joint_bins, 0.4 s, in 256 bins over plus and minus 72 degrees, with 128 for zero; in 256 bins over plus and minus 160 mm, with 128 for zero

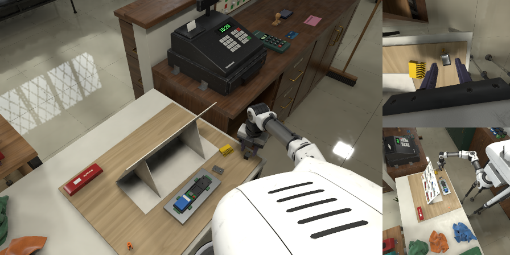R joints 104 93 -105 78 97 -76 -127, 483 -545 62, 0 1 -100, -98 -17 0, 40. Torso joints 677. Base. Camera 202 131 1004, 44 -49 -75, -75 -66 0

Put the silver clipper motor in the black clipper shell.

128 127 128 127 128 128 127 92 128 128 128 128
